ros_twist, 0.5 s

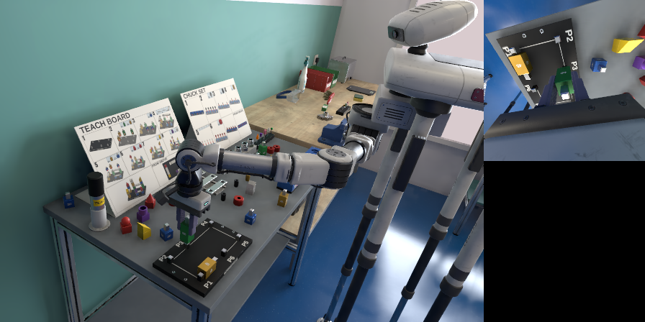R 636 512 974, 0 0 -100, 99 -16 0, 28. Base. Camera 304 1162 1579, 26 -85 -47, -93 -35 12

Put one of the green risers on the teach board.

twist: {linear: {x: -0.002, y: -0.002, z: -0.022}, angular: {x: 0.00, y: 0.00, z: 0.00}}
gripper: {position: 0.000}
cmd_vel: {linear: {x: 0.000, y: 0.000}, angular: {z: 0.000}}
